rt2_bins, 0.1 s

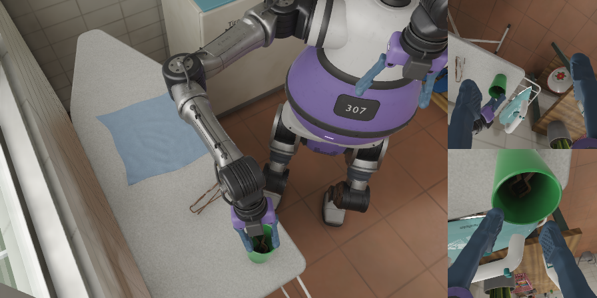R 619 -183 1013, 21 31 -93, -33 92 22, 43. L 377 -10 1295, 0 0 -100, 0 100 0, 100. Camera 891 -199 1829, -51 -13 -85, -25 97 0

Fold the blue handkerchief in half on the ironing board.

0 127 127 133 128 128 128 147 128 128 128 128 128 128 0
